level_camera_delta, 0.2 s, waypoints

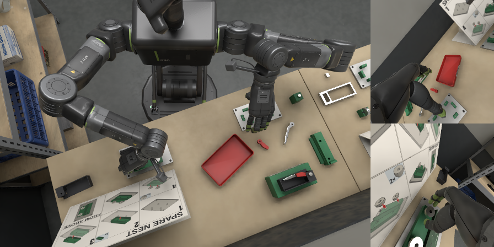R -182 950 64, 1 100 0, -92 0 -38, 41, tips 14 18 124, 24 75 126, 7 75 125, -10 40 66, -21 39 60. L 213 806 231, 0 100 0, -1 0 100, 96, tips 15 12 123, 21 -106 124, 4 -106 125, -13 -107 122, -28 -104 102. Base. Camera 1009, 0 97 23, 100 0 0

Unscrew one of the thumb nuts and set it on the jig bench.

R501503501501563501500t500500500m500500500r500500500l500500500 L500500499 B500499500
